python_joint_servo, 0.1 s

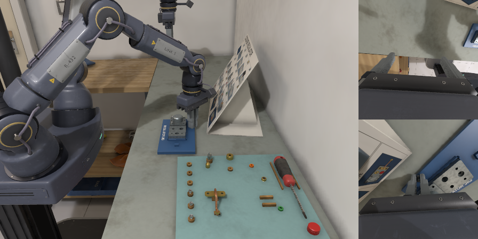R joints -42 64 -18 69 -1 59 76, 510 88 877, 0 0 -100, -68 -73 0, 8. L joints 12 11 -5 80 -18 83 -16, 424 416 1101, 0 0 -100, 0 -100 0, 110. Torso joints 505. Base. Camera 498 -761 1350, -4 88 -47, 100 2 -4
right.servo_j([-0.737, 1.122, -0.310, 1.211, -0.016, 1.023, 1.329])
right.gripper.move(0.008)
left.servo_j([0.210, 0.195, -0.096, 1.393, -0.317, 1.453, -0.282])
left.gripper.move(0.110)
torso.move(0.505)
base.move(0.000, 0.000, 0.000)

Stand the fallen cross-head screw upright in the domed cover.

right.servo_j([-0.737, 1.115, -0.310, 1.223, -0.016, 1.010, 1.328])
right.gripper.move(0.005)
